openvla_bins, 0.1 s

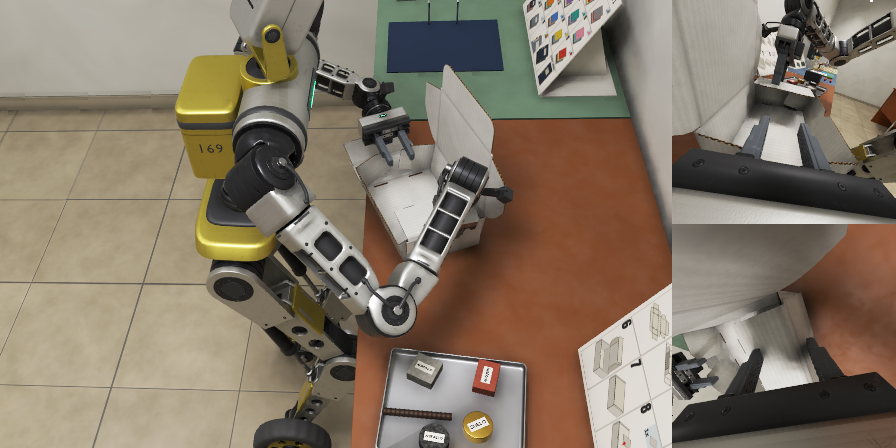R 233 -11 1522, -1 34 94, 21 92 -33, 61. L 142 -150 1654, 33 77 -54, -94 29 -17, 40. Base. Camera 1221, -7 -67 -74

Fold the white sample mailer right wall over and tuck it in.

128 128 128 128 128 128 142 128 129 129 128 128 127 78 128 128 128
